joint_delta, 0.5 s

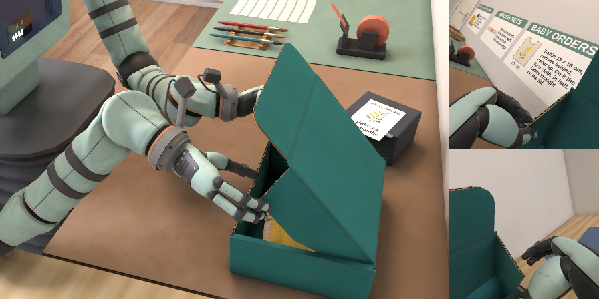R joints 23 15 -13 124 3 -90 132, 557 -208 170, 82 35 -45, 42 -90 6, 61, tips 13 6 105, 18 79 105, 4 80 104. L joints 32 -4 -35 93 -41 -79 173, 585 13 154, 93 -37 -8, -37 -93 0, 0, tips 13 -32 104, 18 -45 105, 3 -45 106. Torso joints 226. Base. Camera 657 -693 642, -22 74 -63, 96 28 0

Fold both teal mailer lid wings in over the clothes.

R522585574552704426374506t500494500i500500501m499500501 L500500500499502501499499t501493498i500504499m500505498 B500500500
